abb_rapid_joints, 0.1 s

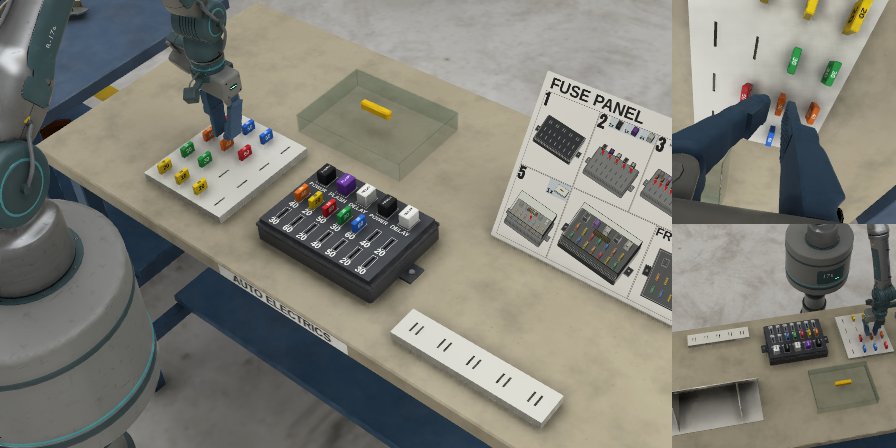R joints -3 45 108 -1 27 14, 553 29 63, 0 0 -100, 18 98 -1, 19. Torso joints 305. Base. Camera -552 -984 1221, 59 41 -70, 50 -86 -8
MoveAbsJ [-3.3,45.3,107.7,-0.5,27.1,14.2], vmax, fine, tool0;
g_MoveTo 18.8;
Set_torso [305.0];
Set_base [0.0,0.0,0.0];

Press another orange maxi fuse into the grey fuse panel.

MoveAbsJ [-3.3,47.0,107.1,-0.6,26.0,14.3], vmax, fine, tool0;
